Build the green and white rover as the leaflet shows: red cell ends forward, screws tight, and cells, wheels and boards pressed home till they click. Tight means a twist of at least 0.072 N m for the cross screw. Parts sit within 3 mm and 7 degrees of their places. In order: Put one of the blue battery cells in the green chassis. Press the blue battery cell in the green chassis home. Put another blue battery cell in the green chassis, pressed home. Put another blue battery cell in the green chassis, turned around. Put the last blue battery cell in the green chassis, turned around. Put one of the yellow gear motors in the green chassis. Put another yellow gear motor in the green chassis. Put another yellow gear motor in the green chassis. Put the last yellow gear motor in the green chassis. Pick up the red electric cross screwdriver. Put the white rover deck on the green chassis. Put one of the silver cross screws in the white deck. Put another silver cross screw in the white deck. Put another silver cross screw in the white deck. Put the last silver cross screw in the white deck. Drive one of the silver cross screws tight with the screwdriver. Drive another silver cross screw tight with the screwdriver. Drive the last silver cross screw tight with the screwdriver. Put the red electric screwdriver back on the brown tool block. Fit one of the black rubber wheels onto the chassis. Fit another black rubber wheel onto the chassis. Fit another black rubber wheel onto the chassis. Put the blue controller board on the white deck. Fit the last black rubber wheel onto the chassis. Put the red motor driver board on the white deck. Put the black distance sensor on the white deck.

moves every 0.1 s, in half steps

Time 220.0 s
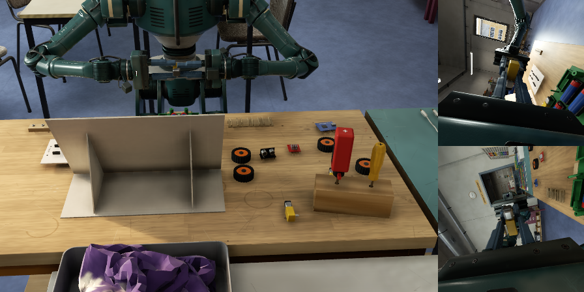C533 R466660605600500506500600501030e350670643 L467660603400500495500600500018e573679658

R459500501e484508534 L532506502501500496500
R441502500499500504500e474498542 L526512501501500482500
R434502496498500510500e467480537 L512516500501502470500
R448504497498500520500e467458516 L504518499502502464500
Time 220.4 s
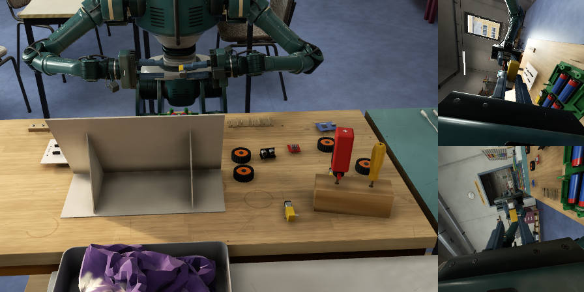C533 R455660604600503505497600500030e344669651 L472662603401511495511599500018e578673659

R465506500499500530500 L504522499503500462500
R477506502498500534500 L504522499501500462500
R475508502498500536500 L504524499501500462500
R473508503497500538500 L504524499503500462500
